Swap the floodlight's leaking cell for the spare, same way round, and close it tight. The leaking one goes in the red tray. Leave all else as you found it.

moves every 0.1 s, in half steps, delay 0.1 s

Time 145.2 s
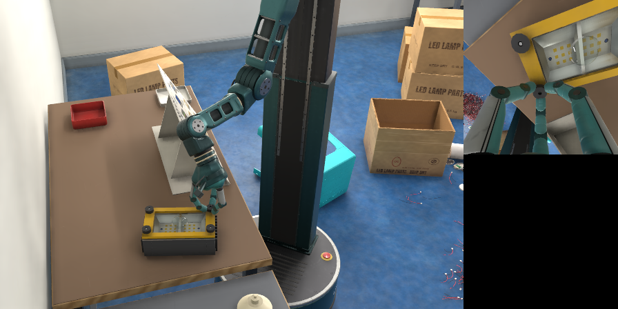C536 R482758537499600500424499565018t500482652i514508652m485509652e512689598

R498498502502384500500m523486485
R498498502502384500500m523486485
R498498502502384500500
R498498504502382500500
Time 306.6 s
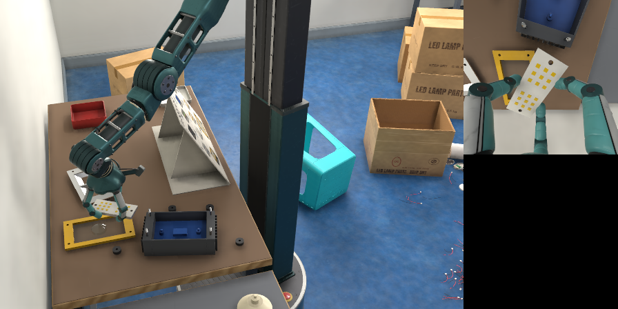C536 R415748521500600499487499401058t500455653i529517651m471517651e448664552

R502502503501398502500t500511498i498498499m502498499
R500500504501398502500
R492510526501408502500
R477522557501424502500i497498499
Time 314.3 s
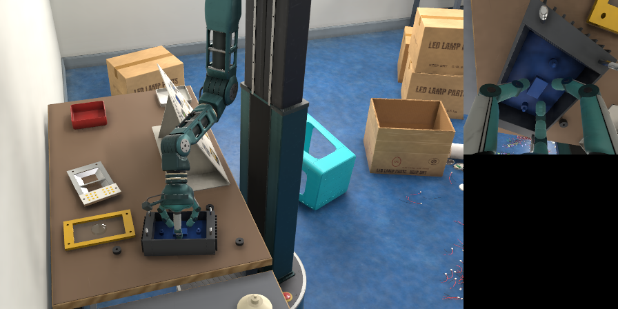C536 R460770528501600500496500600045t500469652i527515652m473515652e489698603

hold
hold
Rt500505500i497498500m504498500
hold
Rt500505500
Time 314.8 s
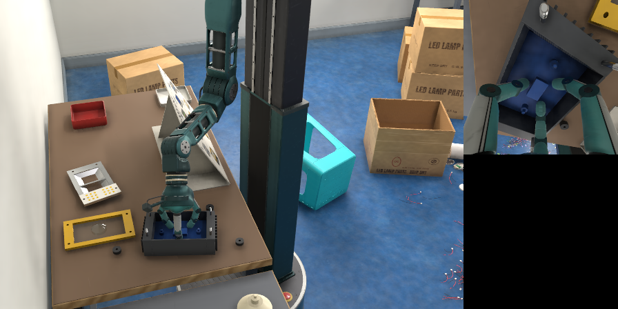C536 R460770528500600500496500600045t500469653i527515652m473515652e489698603

Rt500505500i497498500m504498500
Rt500505500i497498500m504498500
Rt500505500i497498500m504498500
Rt500499500i497498501m499500500
Rt500503499i498499500m503498499
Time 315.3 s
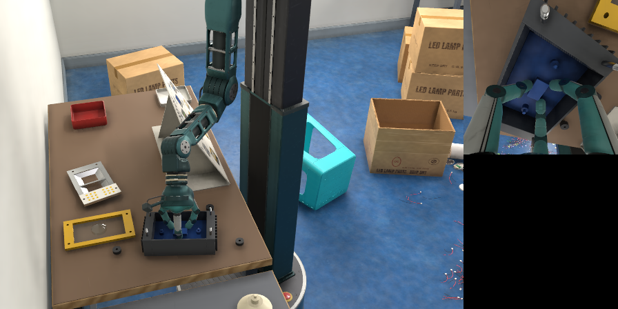C536 R460770528500600499496501600034t500475653i522513653m478513653e489698603

Rt500507497i494497497m507496497
Rt500510496i492495496m511494495
Rm509494496
hold
Rm508495497
Rm507495497
R501500502
R500494500
R500484500
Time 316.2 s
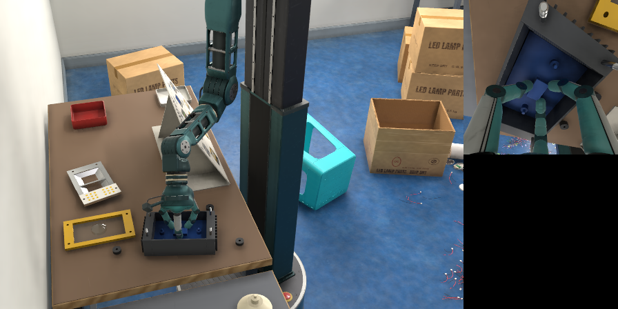C536 R460770528500600500496500600031t500476652i520512652m480512652e489698603

R499472498
R500462500
R500454500
R500448500i494495497m506495497
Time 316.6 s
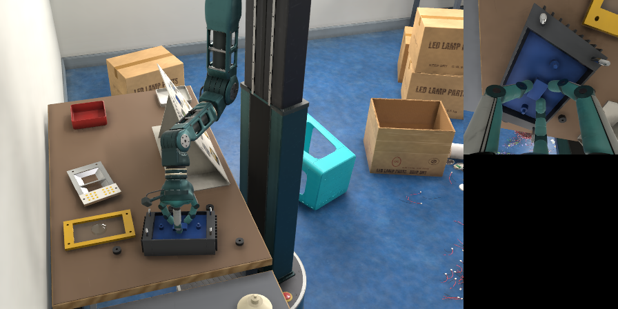C536 R460764528500600500496500600030t500476652i520512652m480511652e489698604

R500448500i494495497m506495497
R500450500i494495497m506495497
R499452498i494495497m506495497
R499464498i494495497m506495497
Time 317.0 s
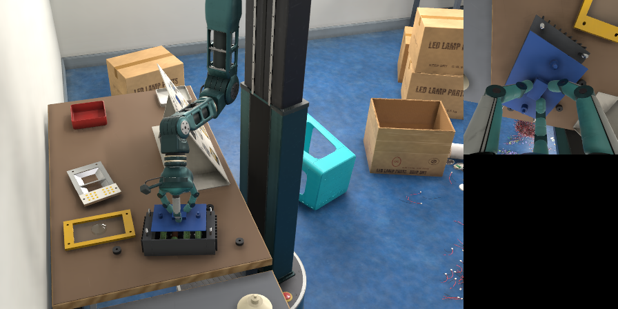C536 R460753528500600500496500600030t500476652i520512651m480511651e489698605

Ri495495497m505494497
R500496500i495494497m505494498
Ri495494498m505494498
Ri495494498m505494498
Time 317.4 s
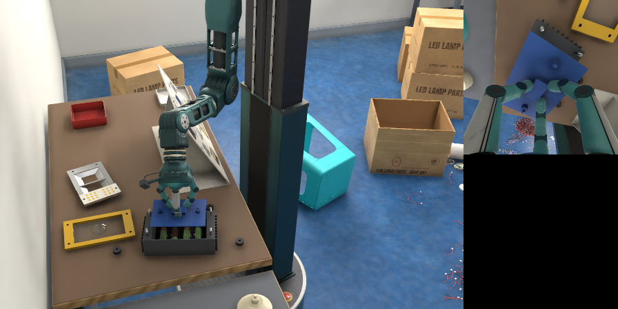C536 R460750528500600500496500600030t500476652i520512651m480511652e489698604

R491498512500506500500i495494497m505494497
R473498534500514500500i495494497m505494497
R454496561500524500500i495494497m505494497
R440494583501532502500i495494498m505494498
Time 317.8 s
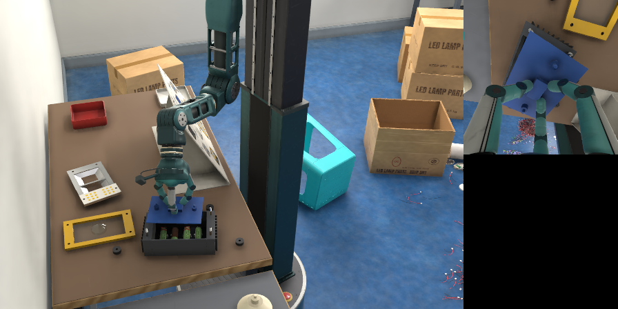C536 R456750532501600500503500600030t500475652i520511651m481511652e490698606

R430494596501538502500i495494498m504494498
R428494599501540502500i495494498m504494498
R426494600501540502500i495494497m504494497
R426494600501538502500i495494497m504494497
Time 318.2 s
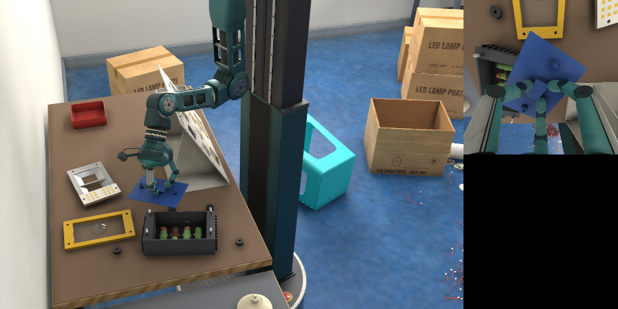C536 R442748552500600499530500595030t500475652i520512652m480511652e496698612

R425494599501538502500i496494497m504494498
R425494599501540502500i496494497m504494498
R425494601501540502500i496494497m504494498
R426494600503540501500i496494498m504494498
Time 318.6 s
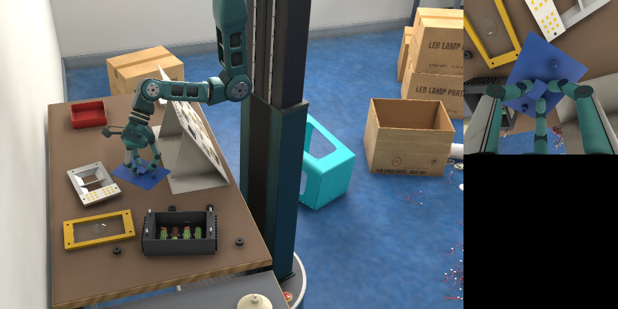C536 R427747573500600499555501583030t500475652i520511651m480511652e499697610

R425494599503538501500i496494498m504494498
R425494599503538501500i496493498m504494498
R425494601501540502500i496493498m504494498
R425492601501540502500i496493498m503494498
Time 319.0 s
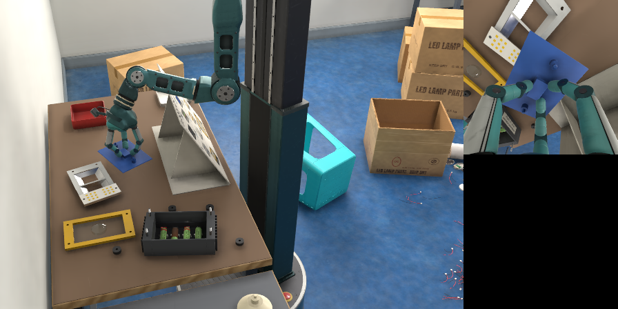C536 R412746594500600499576501565030t500475652i520511651m480511652e492698606

R425492601501540502500i497493498m503493498
R424492600503540501500i497493498m503493498
R425498599501540502500i497493498m503493498
R425506599501538502500i497493498m503493498
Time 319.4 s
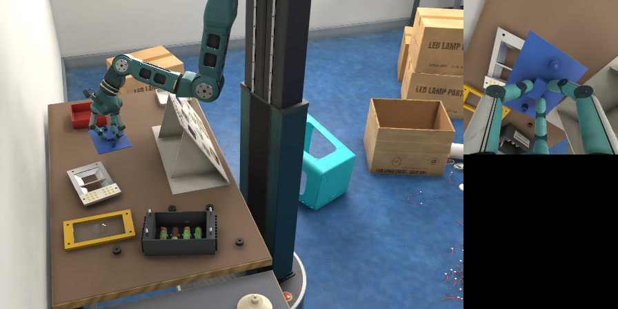C536 R396745615499600499592501540030t500475652i520512652m480511652e479697608

R429528594501536502500i497493498m503493498
R437554583501532502500i497493498m503493498
R448580569501528502500i497493498m503493498
R457596557501524502500i497493498m503493498
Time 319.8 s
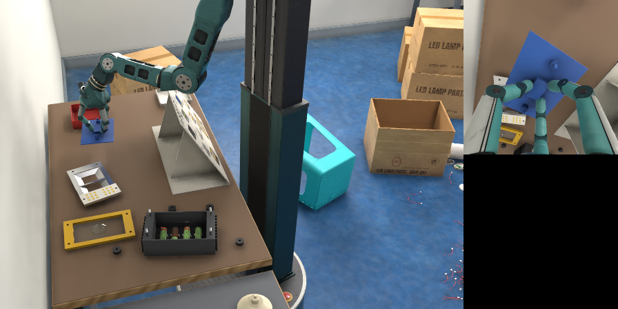C536 R382753633499600498599502516030t500475652i520512652m480511652e464694615

R467600542501518502500i497493498m503493498
R477592527501510502500i497493498m503493498
R487572514501506502500i497493498m503493498
R496548505i497493498m503493498
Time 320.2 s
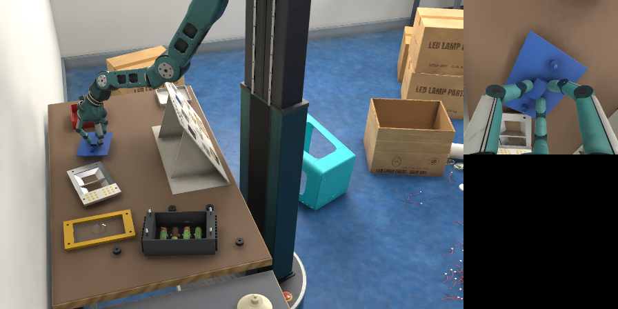C536 R376772642499600498600501505030t500475652i520512652m480511652e451687621

R500526500i497493498m503493498
Ri497493498m503493498
Ri497493498m503493498
Ri497493498m503493498
